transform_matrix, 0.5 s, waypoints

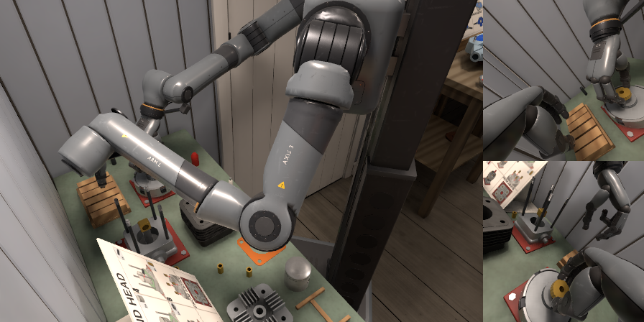R 507 141 87, -5 1 -100, 37 93 -1, 29, tips 17 22 123, 25 67 125, 6 67 125, -14 43 56. L 566 279 159, 13 -11 -99, -75 65 -17, 30, tips 17 -24 123, 26 -70 125, 6 -70 124, -13 -40 67. Base. Camera 69 783 743, 20 -72 -66, -97 -25 -2
right matrix: -0.929 0.366 -0.046 0.507 0.366 0.931 0.009 0.141 0.046 -0.008 -0.999 0.087; gripper: 0.029; thumb: 0.017 0.022 0.123; index: 0.025 0.067 0.125; middle: 0.006 0.067 0.125; ring: -0.014 0.043 0.056
left matrix: -0.655 -0.745 0.127 0.566 -0.756 0.645 -0.111 0.279 0.001 -0.168 -0.986 0.159; gripper: 0.030; thumb: 0.017 -0.024 0.123; index: 0.026 -0.070 0.125; middle: 0.006 -0.070 0.124; ring: -0.013 -0.040 0.067
base: 0.000 0.000 0.000

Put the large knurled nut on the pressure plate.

right matrix: -0.929 0.366 -0.046 0.507 0.366 0.931 0.009 0.141 0.046 -0.008 -0.999 0.084; gripper: 0.014; thumb: 0.018 0.037 0.120; index: 0.024 0.058 0.122; middle: 0.006 0.061 0.123; ring: -0.013 0.043 0.057
left matrix: -0.655 -0.745 0.127 0.565 -0.756 0.645 -0.111 0.279 0.001 -0.168 -0.986 0.159; index: 0.025 -0.070 0.125; ring: -0.014 -0.040 0.067
